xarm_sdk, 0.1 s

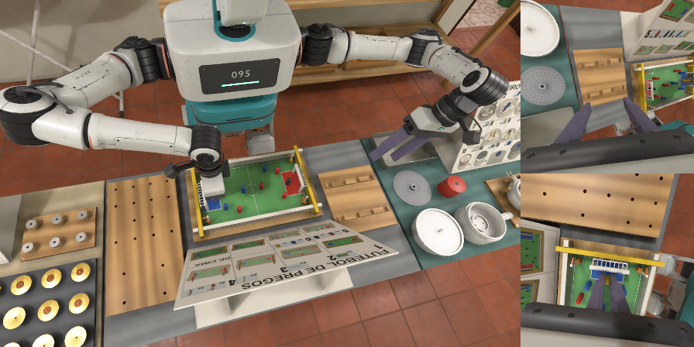R 363 -115 28, 0 0 -100, -100 0 0, 12. L 390 363 139, 0 -34 -94, 0 -94 34, 76. Base. Camera 672 -116 747, -43 18 -89, 23 97 8
right.set_servo_cartesian([362.8, -115.3, 28.1, 179.8, 0.1, -89.8])
right.set_gripper_position(82)
left.set_servo_cartesian([390.1, 363.4, 138.8, 160.3, -0.2, 0.2])
left.set_gripper_position(507)
base.move(0.0, 0.0, 0.0)

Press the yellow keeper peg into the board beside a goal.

right.set_servo_cartesian([363.7, -115.8, 23.1, 180.0, 0.1, -89.9])
right.set_gripper_position(2)
left.set_servo_cartesian([390.4, 363.3, 138.7, 160.3, -0.2, 0.2])
